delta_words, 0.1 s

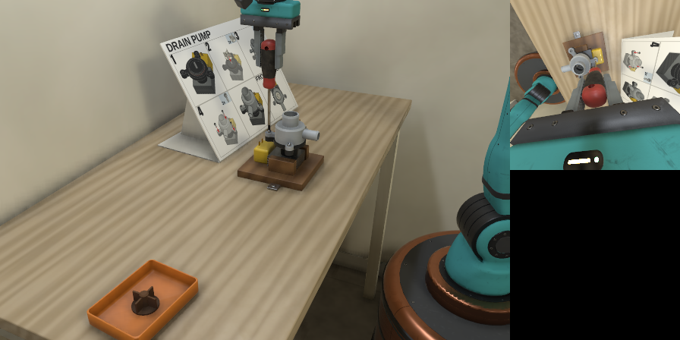R 29 275 985, -1 100 0, -90 -1 43, 32. Camera 526, 0 48 88, 100 0 0

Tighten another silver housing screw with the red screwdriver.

R left 3 up 2 away 1 cw 27 tipright 1 close 10
